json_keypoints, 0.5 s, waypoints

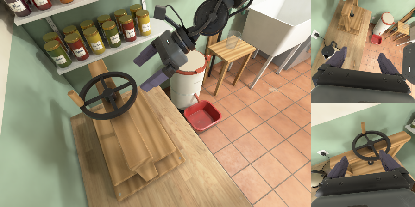R 559 -500 1345, 81 -22 -54, -25 -97 2, 94. L 464 71 1526, -1 -64 -77, -100 -7 7, 94. Camera 649 -193 1636, -20 -54 -81, -88 47 -10
{"right": {"points": [461.0, -473.4, 1409.7, 572.6, -444.5, 1343.8, 544.7, -554.9, 1346.5]}, "left": {"points": [465.6, 148.1, 1618.2, 407.6, 67.5, 1530.0, 521.1, 75.3, 1521.9]}}

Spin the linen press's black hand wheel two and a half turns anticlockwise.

{"right": {"points": [556.8, -474.2, 1418.9, 674.3, -465.0, 1357.8, 627.3, -568.8, 1357.9]}, "left": {"points": [465.7, 148.2, 1618.4, 407.8, 67.5, 1530.2, 521.2, 75.3, 1522.2]}}
